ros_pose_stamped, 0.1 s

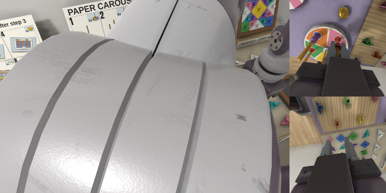R 339 -251 971, 0 0 -100, 100 1 0, 38. L 387 -48 884, 0 0 -100, 0 -100 0, 16. Base. Camera 149 109 1469, 49 -16 -86, -31 -95 0
right_pose: {position: {x: 0.3390, y: -0.2514, z: 0.9711}, orientation: {x: -0.705, y: -0.709, z: 0.000, w: 0.001}}
right_gripper: {position: 0.0379}
left_pose: {position: {x: 0.3870, y: -0.0483, z: 0.8839}, orientation: {x: 1.000, y: 0.000, z: -0.001, w: 0.000}}
left_gripper: {position: 0.0163}
base: {forward: 0.0000, left: 0.0000, turn_left: 0.000}

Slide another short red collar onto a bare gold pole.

right_pose: {position: {x: 0.3389, y: -0.2516, z: 0.9711}, orientation: {x: -0.705, y: -0.709, z: 0.000, w: 0.001}}
left_pose: {position: {x: 0.3869, y: -0.0492, z: 0.8791}, orientation: {x: 1.000, y: 0.000, z: 0.000, w: 0.000}}
left_gripper: {position: 0.0000}
base: {forward: 0.0001, left: 0.0000, turn_left: 0.000}
